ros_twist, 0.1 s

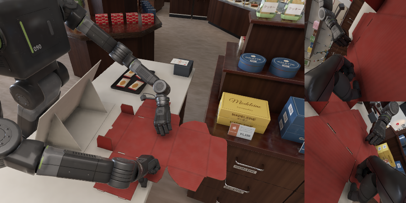R 548 -193 798, 31 4 -95, 2 100 5, 0, tips 17 24 106, 20 33 76, 6 43 74, -10 40 66, -21 39 60. L 553 19 802, 35 -19 -92, 2 98 -19, 0, tips 15 -26 104, 19 -33 76, 6 -44 74, -10 -40 66, -22 -39 59. Base. Camera 667 -560 1470, -22 75 -62, 96 29 1

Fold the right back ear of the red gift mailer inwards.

right_twist: {linear: {x: 0.001, y: 0.019, z: 0.001}, angular: {x: 0.00, y: 0.00, z: 0.00}}
right_gripper: {position: 0.000}
right_thumb: {thumb_x: 0.000, thumb_y: 0.000, thumb_z: 0.000}
right_index: {index_x: 0.000, index_y: 0.000, index_z: 0.000}
right_middle: {middle_x: 0.000, middle_y: 0.000, middle_z: 0.000}
right_ring: {ring_x: 0.000, ring_y: 0.000, ring_z: 0.000}
right_little: {little_x: 0.000, little_y: 0.000, little_z: 0.000}
left_twist: {linear: {x: 0.000, y: 0.000, z: 0.000}, angular: {x: 0.00, y: 0.00, z: 0.00}}
left_gripper: {position: 0.000}
left_thumb: {thumb_x: 0.000, thumb_y: 0.000, thumb_z: 0.000}
left_index: {index_x: 0.000, index_y: 0.000, index_z: 0.000}
left_middle: {middle_x: 0.000, middle_y: 0.000, middle_z: 0.000}
left_ring: {ring_x: 0.000, ring_y: 0.000, ring_z: 0.000}
left_little: {little_x: 0.000, little_y: 0.000, little_z: 0.000}
cmd_vel: {linear: {x: 0.000, y: 0.000}, angular: {z: 0.00}}
